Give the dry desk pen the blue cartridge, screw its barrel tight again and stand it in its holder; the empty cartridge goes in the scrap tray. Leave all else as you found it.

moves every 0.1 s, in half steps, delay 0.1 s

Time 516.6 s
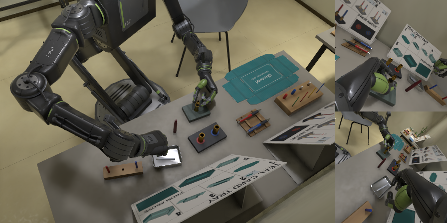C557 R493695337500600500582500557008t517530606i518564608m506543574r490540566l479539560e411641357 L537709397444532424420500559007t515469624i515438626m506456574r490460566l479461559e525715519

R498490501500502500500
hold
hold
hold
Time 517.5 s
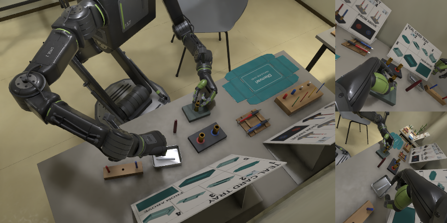C557 R492694337500600500583500556030t519518620i515582624m506543574r490540566l479539560e410641357 L537708397444531424420500559007t515469624i515438626m506456574r490460566l479461559e525716519

Rt498476500
Rt497487497i501507498
hold
hold
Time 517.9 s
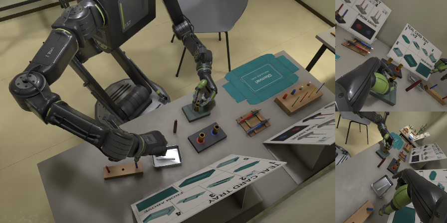C557 R492694337500600500583500556069t516489623i515604624m506543574r490540566l479539560e410641357 L537708397444531424420500559007t515469624i515438626m506456574r490460566l479461559e525716519

Rt500499500
Rt500508502i500493502
R499498502500504500500t500518502i500482502
R497498503500508500500
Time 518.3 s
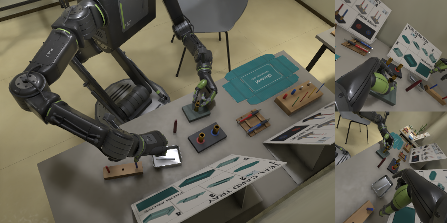C557 R492694337500600500583500555066t515492624i515601625m506543574r490540566l479539560e410641357 L537708397444531424420500559007t515469624i515438626m506456574r490460566l479461559e525716519

R494496502500512500500t500512500i500488500
R491496498500516500500t500510500i500489500
R487496497500522500500t500513500i500488500e473494507
R483498498498526499500t500512500i500488500 Le500500500
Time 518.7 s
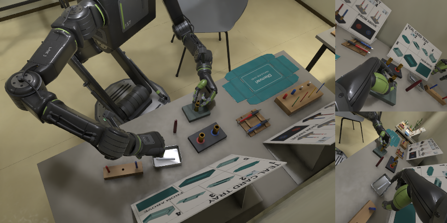C557 R491694336499600500589500546038t515510625i515582626m506543574r490540566l479539560e407641358 L537708397444531424420500559007t515469624i515438626m506456574r490460566l479461559e525716519

R482498496498530499500t500510500i500488500
R480500495500532500500t500509500i500489500
R479496493500534500500t500509500i500494500
R477500492500536500500t500500499i500497499
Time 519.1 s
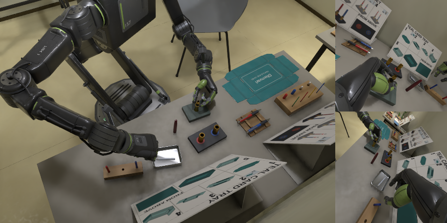C557 R487694335500600500597500524018t515523625i516568626m506543574r490540566l479539560e399641360 L537708397444531424420500559007t515469624i515438626m506456574r490460566l479461559e525716519

R479500493500536500500t500505498i500492498m500500499r500500498l500501499
R480500495500536500500t500501500i500498500m501500500r500501500l501500500
R480502495499536498500t500507499i500495499m500500499r500500499l500500499
R480504495499534498500t500506499i500496499m500500497r500500497l501500497
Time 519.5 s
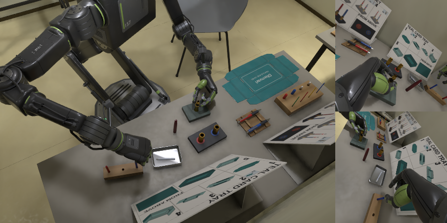C557 R482695333500600500600500496011t515527624i516563625m506543573r490540565l479539559e392642364 L537708397444531424420500559007t515469624i515438626m506456574r490460566l479461559e525716519

R485506498500532500500t500501500i499502500m500500501r500500501l500500501
R489508499500528500500t500500501i500501500m500500501r500500501l500500501
R494510500500524500500t500497501i500505501m500500502r500500502
R496510501501520502500i500502501m500500501r500500501
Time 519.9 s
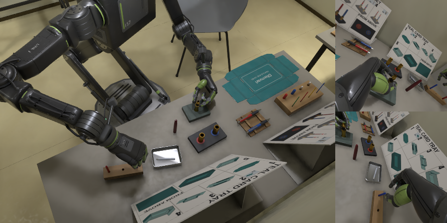C557 R479697332501600500596499473008t515530624i516563624m506543573r490540565l479539559e387643366 L537708397444531424420500559007t515469624i515438626m506456574r490460566l479461559e525716519

R501506502498514501500
R503504503498510501500
hold
hold
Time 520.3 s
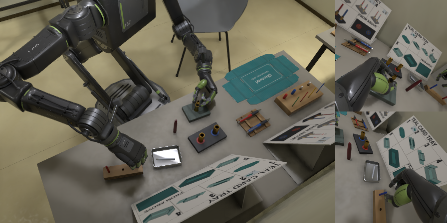C557 R479699332500600500593500463011t515528624i516565626m506543574r490540566l479539559e386643367 L537708397444531424420500559007t515469624i515438626m506456574r490460566l479461559e525716519

hold
R499500502t500502500i500498500
R499506502t500506499i500494498m500500498r500500498l500500499
R499512502t500501500i500498500m500501500r500500499l501500500
R498514501t500505499i500495499m500500499r500500499l500500499
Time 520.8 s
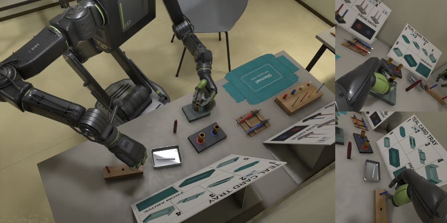C557 R479700332500600500593500463006t515531624i516561625m506543573r490540565l479539559e386644367 L537708397444531424420500559007t515469624i515438626m506456574r490460566l479461559e525716519

R498514501t500499500i500501500m500500501r500500501l500500501
R499514502t500505499i500496499m500500499r500500499l500500499
R501516502t500499500i500501500m500500501r500500501l500500501
R501518502t500503499i500496499m500500499r500500499l500500499
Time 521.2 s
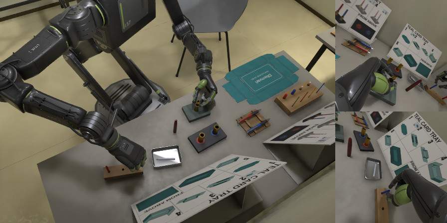C557 R478704332500600500593500464003t515534623i516559624m506544573r490540565l479539559e386644367 L537708397444531424420500559007t515469624i515438626m506456574r490460566l479461559e525716519

R501518502t500503499i500496499m500500497r500500497l501500497
R501514502r500500497l501501497
R499510502i500498500m500500497r500500497l501501497
R499506502t500494502i499506502m500500504r500500503l500500503
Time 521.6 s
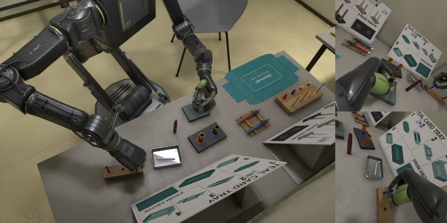C557 R479708332500600500593500464000t515536622i516556623m507544570r490540562l479539556e387644366 L537708397444531424420500559007t515469624i515438626m506456574r490460566l479461559e525716519

Rt500498501i500502501m500500503r500500503
R501498502t500496502i499505501r500500502l500500502
R501498502m500500501r500500502l500500501
Rr500500501l500500501
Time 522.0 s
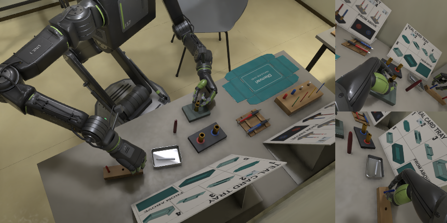C557 R478709332500600500593500463004t515533624i516560625m507544573r490540565l479539559e387644366 L537708397444531424420500559007t515469624i515438626m506456574r490460566l479461559e525716519

hold
R500496500
R499496498
R499496496
R499496496
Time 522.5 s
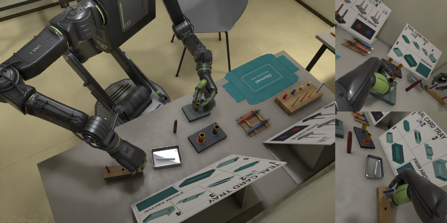C557 R478709331500600500593500464006t515531625i515561625m507543574r490540566l479539560e387644366 L537708397444531424420500559007t515469624i515438626m506456574r490460566l479461559e525716519

hold
hold
hold
Rt500506500i501496501
hold
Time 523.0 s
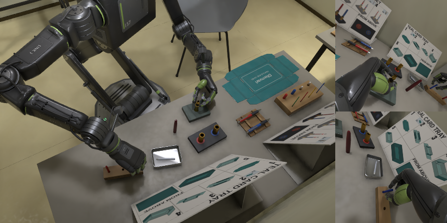C557 R478708331500600500593500463006t515532625i515561625m507543574r490540566l479539560e387644366 L537708397444531424420500559007t515469624i515438626m506456574r490460566l479461559e525716519

Rt500506500i501495500
Rt500506499i501493499
Rt500506499i501493499
Rt500504498i500495498
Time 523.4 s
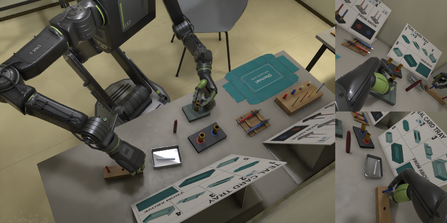C557 R478708331500600500593500463000t515538625i516557626m507543574r490540566l479539560e387644366 L537708397444531424420500559007t515469624i515438626m506456574r490460566l479461559e525716519

Rt501508497i501492497m500500497r500500497l500500498
hold
Rm500500497r500500497l501500497
Rt501508498m500500497r500500497
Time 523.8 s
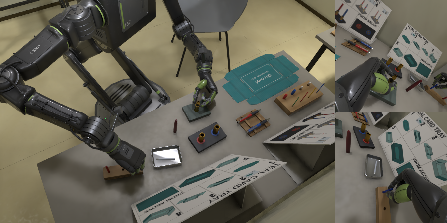C557 R478708331500600500593500463000t515538624i516556626m507544571r490540563l479539558e387644366 L537708397444531424420500559007t515469624i515438626m506456574r490460566l479461559e525716519

Ri501492497m500500497r500500497l501501498
Rm500500497r500500497l500500498
hold
Rm500500497r500501498l500500498
Rt501506498i501494498
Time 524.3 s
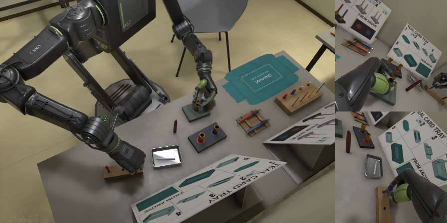C557 R478708331500600500593500463000t515538624i516556625m507544568r490540560l479539555e387644366 L537708397444531424420500559007t515469624i515438626m506456574r490460566l479461559e525716519

Rt501505499i501495499m500500499r500502499l500501499
Rm500500501r500501501l500501500
Rl500500501
Rt500505498
R501498502
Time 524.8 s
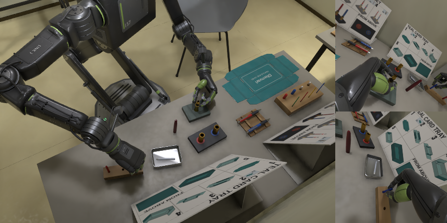C557 R478708331500600500593500463000t515538625i516556626m507544567r490541560l479540554e387644366 L537708397444531424420500559007t515469624i515438626m506456574r490460566l479461559e525716519

hold
Rm500500501r500500501
Rt501504499i501495498m500500502l500500501
hold
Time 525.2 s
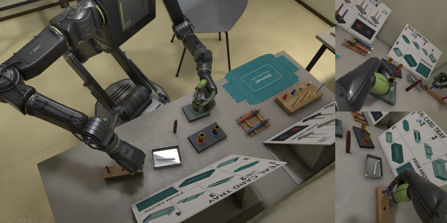C557 R478708330500600500593500463000t515538624i516556626m507544567r490541560l478540554e387644366 L537708397444531424420500559007t515469624i515438626m506456574r490460566l479461559e525716519

Rt500502499i500498499m499500500
Rt500501500i500500501m500500499r500500499l500500499
Rt500498500i500502500
Rt500496500i500504500
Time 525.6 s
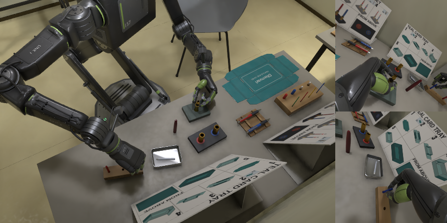C557 R478708331500600500593500463000t515537625i516557627m506544568r490541560l478540555e387644366 L537708397444531424420500559007t515469624i515438626m506456574r490460566l479461559e525716519

hold
Rt500498500i499504500r500500501l500500501
Ri499501500m500500502r500500502l501499502
Rm500501503l501499503
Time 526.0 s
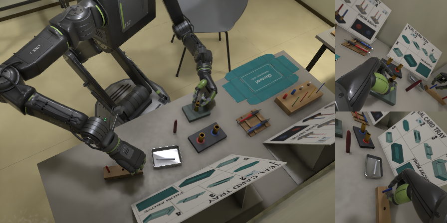C557 R478708331500600500593500463004t515534624i516561626m507544568r490541560l478540555e387644366 L537708397444531424420500559007t515469624i515438626m506456574r490460566l479461559e525716519

Rm499501503r500500502
R501498504m499500502r500500502l500500502
Ri500499499m500500502l500500502
R501498504m500500502r499500502
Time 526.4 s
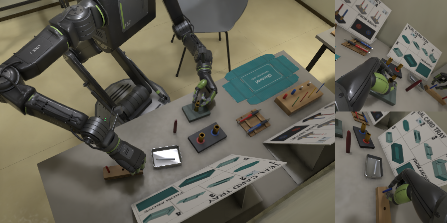C557 R478708331500600500593500463004t515533625i515561626m506544571r490541563l479539558e387644366 L537708397444531424420500559007t515469624i515438626m506456574r490460566l479461559e525716519

Rm500500502
Rr500500502l500500501
Rm500499501r500499501
hold
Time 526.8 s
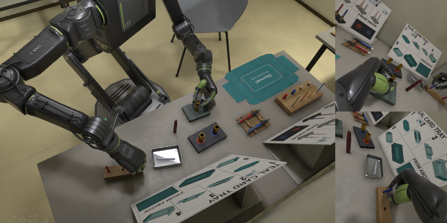C557 R478709331500600500593500463003t515533625i516560625m506544574r490541565l479539559e387644366 L537708397444531424420500559007t515469624i515438626m506456574r490460566l479461559e525716519

Rm500500501r500499501
R501498504
hold
R500498506
R502498506
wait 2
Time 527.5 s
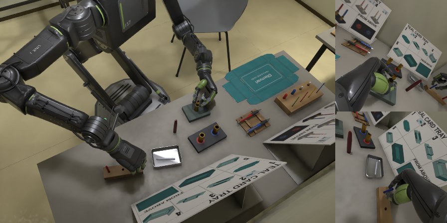C557 R478709331500600500593500463003t515533625i516560625m506544574r490540566l479539560e387644366 L537708397444531424420500559007t515469624i515438626m506456574r490460566l479461559e525716519

hold
Rt500505500i500496501
hold
Rt500505500i501494500
Rt500505500i501493499
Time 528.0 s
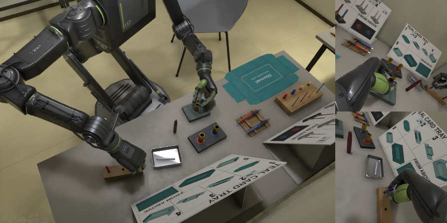C557 R479709331500600500593500463000t515537625i516557626m506544574r490540566l479539560e387644366 L537708397444531424420500559007t515469624i515438626m506456574r490460566l479461559e525716519

Rt500504498i501494498m500500499r500500499
Rt501507497i502492497m500500497r500500497l501500498
Ri501493497
Rt501510498i501491498m500500497r500500497l501500497
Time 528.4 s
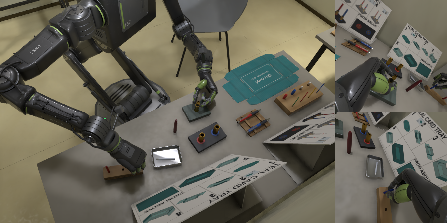C557 R479709331500600500593500463000t515537624i517555626m506544572r490540564l479539559e387644366 L537708397444531424420500559007t515469624i515438626m506456574r490460566l479461559e525716519

Rt501510498m500500497r500500497
Ri502490497m500500497r500500497l500500497
Rm500500497r500500497
Rm500500497l500501498
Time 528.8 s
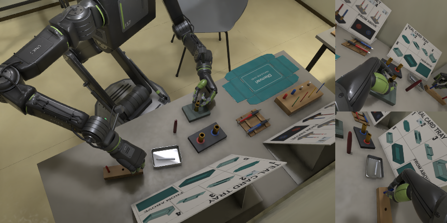C557 R479709332500600500593500463000t515538625i517555626m506544569r490540561l479539555e387644366 L537708397444531424420500559007t515469624i515438626m506456574r490460566l479461559e525716519

Rm500500497r500501498l500501498
R501496502
R501490502
R501484502m500501499r500501499l500501499
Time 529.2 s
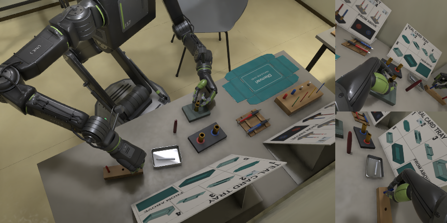C557 R479708331500600500593500463000t515538625i517555626m506544566r490541559l479540553e387644366 L537708397444531424420500559007t515469624i515438626m506456574r490460566l479461559e525716519

R499480502
R499478502
R499476502
R499476502
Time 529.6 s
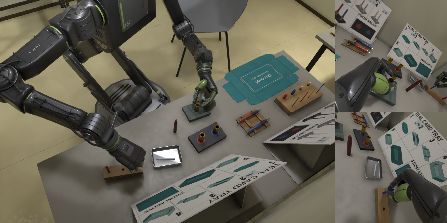C557 R478704331500600500593500463000t515538625i517555626m506545565r490541558l478541552e386644367 L537708397444531424420500559007t515469624i515438626m506456574r490460566l479461559e525716519

R501474502
R502474501t503510497r500501499
R501478504
R501482504
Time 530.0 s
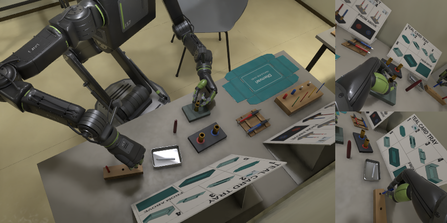C557 R479699331500600499593500464000t515538625i517555626m506545565r490542557l478541552e386644367 L537708397444531424420500559007t515469624i515438626m506456574r490460566l479461559e525716519

R501484502
R501488502
hold
hold
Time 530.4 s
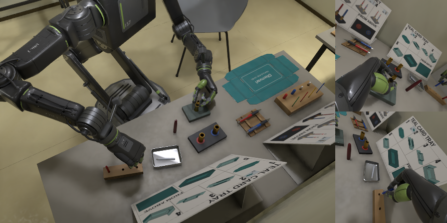C557 R479697332500600500593500463000t516538625i517555626m506545565r490542557l478541552e386643367 L537708397444531424420500559007t515469624i515438626m506456574r490460566l479461559e525716519

hold
R501490502
R501482502
R501474504
R504466507
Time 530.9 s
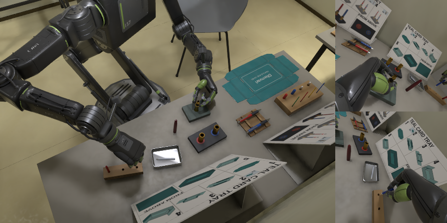C557 R479695332500600500593500463000t516538625i517555626m506545565r490542557l478541552e386643367 L537708397444531424420500559007t515469624i515438626m506456574r490460566l479461559e525716519

R505458509
R509452512
R519452524
R528458534
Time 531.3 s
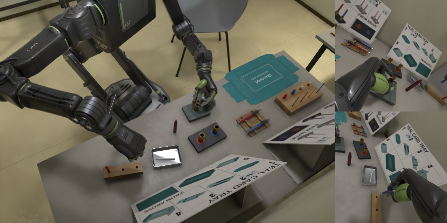C557 R480686334500600499593500463000t516538625i517555626m506545565r490542557l478541552e386643367 L537708397444531424420500559007t515469624i515438626m506456574r490460566l479461559e525716519

R538468540498500499500
R543480544
R545486550
R543490551
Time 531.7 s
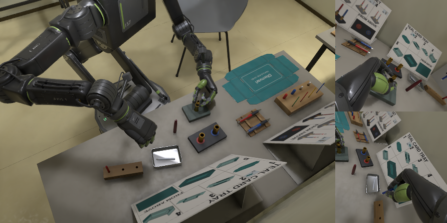C557 R489680342501600498593499463000t516538625i517555626m506545565r490542557l478541552e391641364 L537708397444531424420500559007t515469624i515438626m506456574r490460566l479461559e525716519

R543492551
R543494553e536486486
R541496553
R541494553499500498500
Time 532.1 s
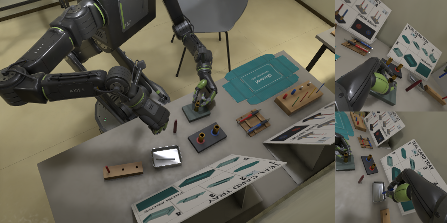C557 R498679353501600499593499463000t516538625i517555626m506545565r490542557l478541552e398639361 L537708397444531424420500559007t515469624i515438626m506456574r490460566l479461559e525716519

R541496553
R542494555
R544492554
R548492553498500499500
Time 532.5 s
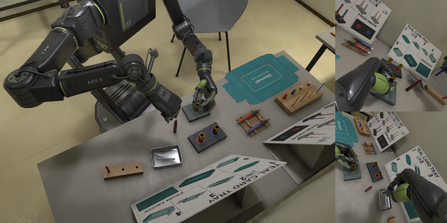C557 R508678365501600498593498463000t516538625i517555626m506545565r490542557l478541552e408637358 L537708397444531424420500559007t515469624i515438626m506456574r490460566l479461559e525716519

R547496551e562482492
R548500549 Le500500500
R546502548e564488497
R544502548 Le499506498
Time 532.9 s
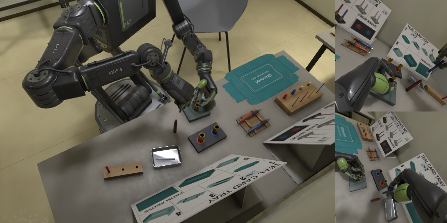C557 R518678375501600497593498463000t516538625i517555626m506545565r490542557l478541552e422634356 L537709397444532424420500559007t515469624i515438626m506456574r490460566l479461559e525715519

R544496548
R545502550e566490507
R547502550498500499500
R546506548
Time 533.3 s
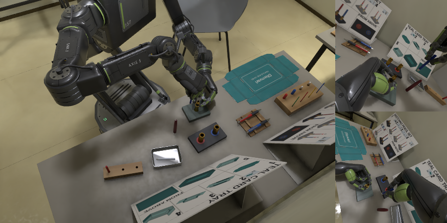C557 R529679386502600497593498463000t516538625i517555626m506545565r490542557l478541552e437632356 L537708397444531424420500559007t515469624i515438626m506456574r490460566l479461559e525716519

R539512543
R530516535
R519522526
R510524516499500498500
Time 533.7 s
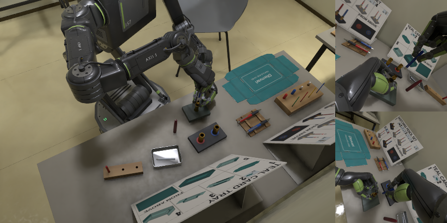C557 R537682394502600496593497463000t516538625i517555626m506545565r490542557l478541552e450633359 L538708397444531424420500559007t515469624i515438626m506456574r490460566l479461559e525716519

R503522510
R500514506e504502501
R499506504
hold
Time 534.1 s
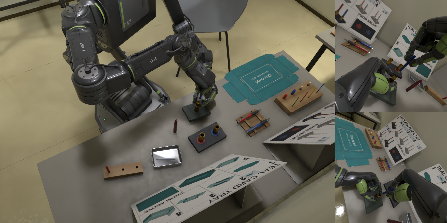C557 R538686396502600496593496463000t516538625i517555626m506545565r490542557l478541552e452635360 L537708397444531424420500559007t515469624i515438626m506456574r490460566l479461559e525715519

hold
hold
R499500502
R497504503
R497508503
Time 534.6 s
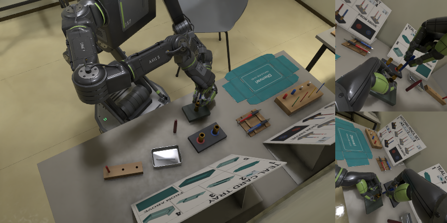C557 R538687396502600496593496463000t516538625i517555626m506545565r490542557l478541552e452634360 L538708397444531424420500559007t515469624i515438626m506456574r490460566l479461559e525715519

R497510503
R495508503
R495504505
hold
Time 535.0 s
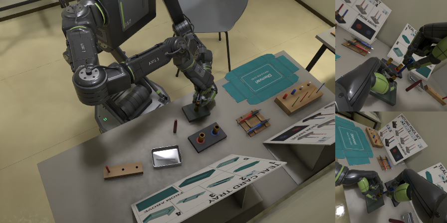C557 R537689396502600496593496463000t516538625i517555626m506545565r490542557l478541552e452636359 L538708397444531424420500559007t515469624i515438626m506456574r490460566l479461559e525715519

hold
hold
R499498498
R499498496
hold
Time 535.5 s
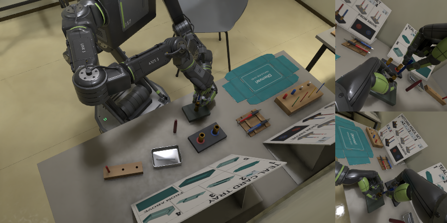C557 R537690396502600496593496463000t516538625i517555626m506545565r490542557l478541552e452636359 L538708397444531424420500559007t515469624i515438626m506456574r490460566l479461559e525715519

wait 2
R499500502
R499502502
R498502501
R498502501
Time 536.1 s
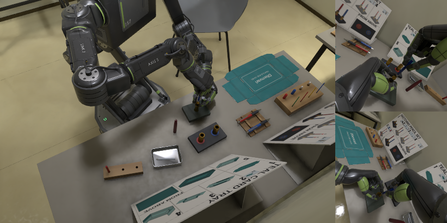C557 R537690396502600496593496463000t516538625i517555626m506545565r490542557l478541552e452636359 L538708397444531424420500559007t515469624i515438626m506456574r490460566l479461559e525715519

R499502502
R501504502
R501504502
R500504500
